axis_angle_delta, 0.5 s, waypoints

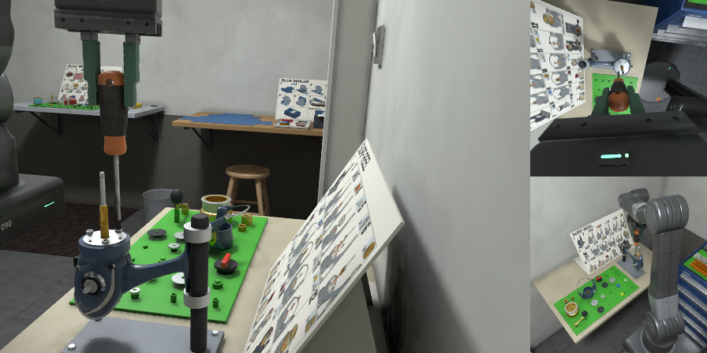R 486 -258 326, 0 -4 -100, -98 -20 0, 31. Base. Camera 747 -768 373, -13 96 -25, 99 15 5

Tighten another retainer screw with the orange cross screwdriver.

position: -0.3 0.1 -0.3; rotation: 0.00 0.00 -1.00 66.6; gripper: 0.1
base: 0.0 0.0 0.0
